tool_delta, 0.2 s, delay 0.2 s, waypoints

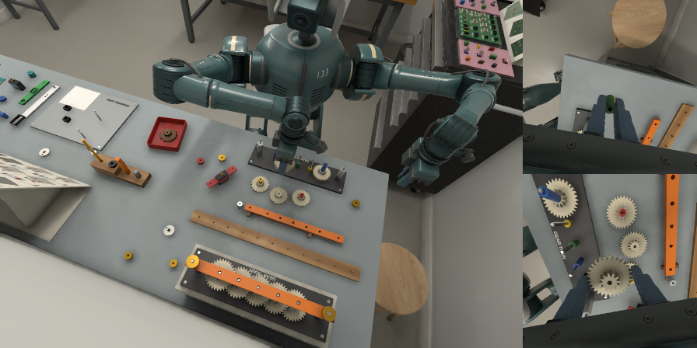R 106 661 430, 0 100 0, -28 0 -96, 62. L 435 623 356, 0 100 0, -31 0 -95, 13. Base. Camera 785, 5 86 50, 100 -5 0

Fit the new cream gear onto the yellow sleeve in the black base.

R568453503500500499486 L500500500500500499488 B500500500
